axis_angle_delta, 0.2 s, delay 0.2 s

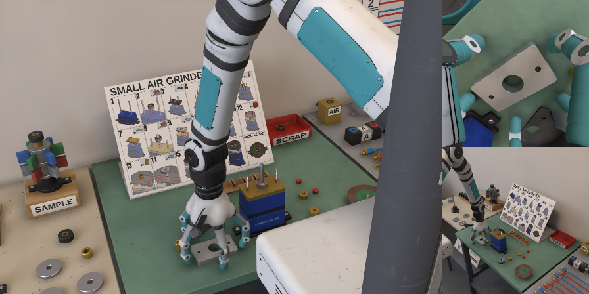R 492 169 20, 1 0 -100, 100 -2 0, 116, tips 0 -66 147, 62 -20 147, 39 53 147, -39 53 147, -62 -20 147. Base. Camera -272 417 775, 80 -29 -53, -37 -93 -5

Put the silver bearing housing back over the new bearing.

position: 0.0 0.0 -0.4; rotation: 0.10 -0.41 0.91 0.1; gripper: 11.5; thumb: 0.0 0.2 0.0; index: -0.1 0.0 0.0; middle: -0.1 -0.1 0.0; ring: 0.1 -0.1 0.0; little: 0.1 0.0 0.0
base: 0.0 0.0 0.0
